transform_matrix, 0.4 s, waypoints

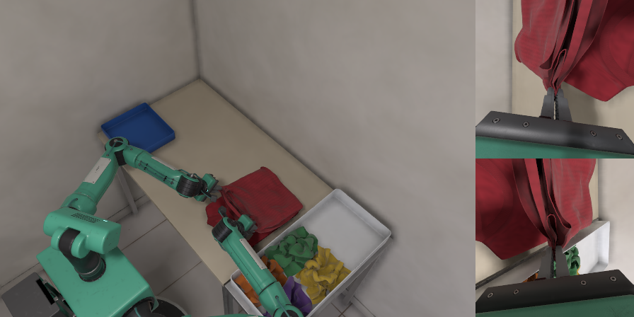R 605 -142 142, 67 -5 -74, 74 -5 67, 5. L 630 94 144, 67 -5 -74, -74 5 -67, 4. Base. Camera 52 -632 1543, 42 44 -79, 72 -69 0
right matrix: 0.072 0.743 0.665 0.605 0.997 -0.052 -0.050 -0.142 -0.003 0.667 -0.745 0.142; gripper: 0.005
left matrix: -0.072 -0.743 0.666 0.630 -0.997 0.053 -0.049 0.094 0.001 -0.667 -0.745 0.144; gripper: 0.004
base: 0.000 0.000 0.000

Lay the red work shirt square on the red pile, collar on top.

right matrix: 0.071 0.715 0.695 0.589 0.998 -0.052 -0.048 -0.140 0.001 0.697 -0.717 0.125; gripper: 0.002
left matrix: -0.074 -0.720 0.691 0.616 -0.997 0.051 -0.053 0.096 0.003 -0.693 -0.721 0.126; gripper: 0.002
